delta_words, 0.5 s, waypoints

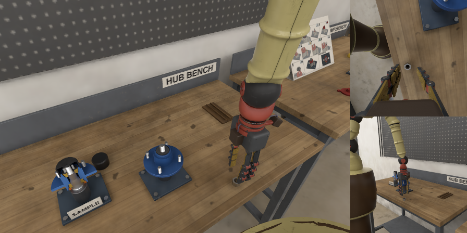R 181 522 401, -1 100 -1, -36 0 93, 49. Base. Camera 595, -1 62 79, 100 2 0

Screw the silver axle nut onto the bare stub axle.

R right 2 down 17 near 3 tipright 1 B500500500
